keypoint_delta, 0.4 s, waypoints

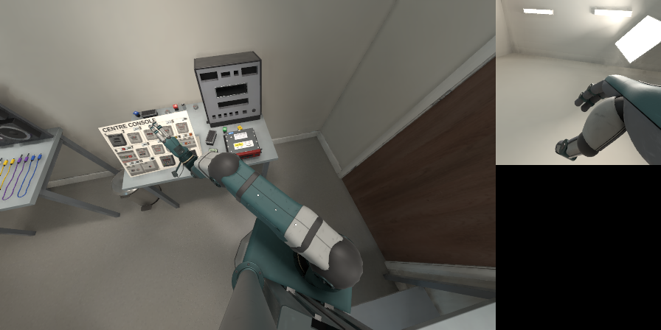R -382 546 446, -77 -16 62, 13 -99 -9, 65, tips 15 7 124, 21 86 125, 4 87 125. Base. Head 20 62. Camera 880, 0 88 47, 100 0 0

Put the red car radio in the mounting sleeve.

R500499498500504499501495498t500500500i500500500m500500500 B423506407
